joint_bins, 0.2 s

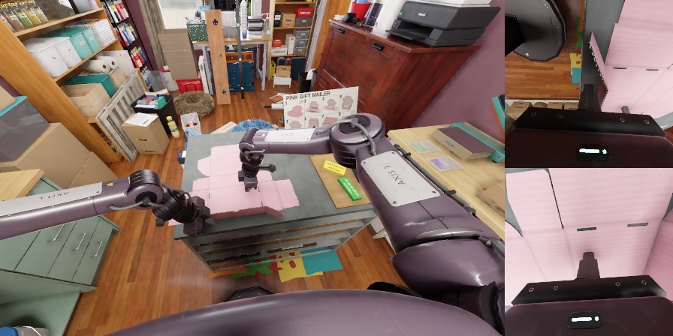R joints 88 11 -118 66 -58 12 57, 558 -52 16, 1 11 -99, -100 -2 -1, 0. L joints 84 52 -107 119 -52 -10 62, 401 101 60, 10 -34 -94, 100 3 9, 0. Torso joints 791. Base. Head -9 49. Camera 132 -11 649, 65 -10 -75, -15 -99 0

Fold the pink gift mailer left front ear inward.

128 128 128 128 128 128 128 0 114 162 123 132 154 151 93 0 128 128 128 128 128 128
